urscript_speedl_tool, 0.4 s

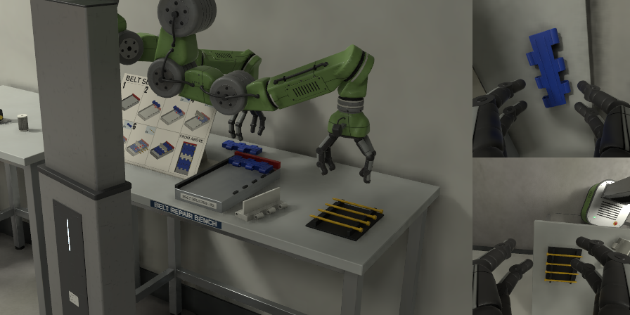R 265 565 1426, 0 100 0, -89 0 46, 87, tips 18 -59 147, 18 44 146, -18 38 146, -18 -37 147. L 47 728 2184, 0 100 0, 74 0 68, 75, tips 18 46 147, 18 -45 147, -18 -45 147, -18 45 147. Base. Camera 795, 0 35 94, 100 -1 0

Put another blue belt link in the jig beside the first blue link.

speedl(in_tool([0.000, 0.000, 0.000, 0.00, 0.00, 0.00]), a=5) # right
rq_move(80) # right
set_thumb([0.000, 0.000, 0.000]) # right
set_index([0.000, 0.000, 0.000]) # right
set_middle([0.000, 0.000, 0.000]) # right
set_ring([0.000, 0.000, 0.000]) # right
speedl(in_tool([0.000, -0.001, -0.001, 0.00, 0.00, 0.00]), a=5) # left
rq_move(135) # left
set_thumb([0.000, -0.021, 0.000]) # left
set_index([0.000, 0.020, 0.002]) # left
set_middle([0.000, 0.003, 0.002]) # left
set_ring([0.000, 0.030, 0.002]) # left
set_base([0.000, 0.000, 0.000])
